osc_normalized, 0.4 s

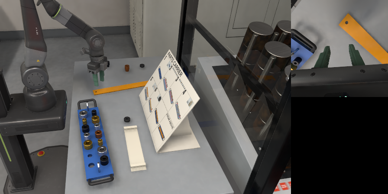R 360 5 101, 0 -1 -100, 57 82 -1, 43. Base. Camera 370 -1166 824, 16 80 -58, 98 -18 2

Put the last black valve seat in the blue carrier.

[0.104, 0.580, -0.001, -0.003, 0.005, -0.015, 0.22, 0.000, 0.000, 0.000]
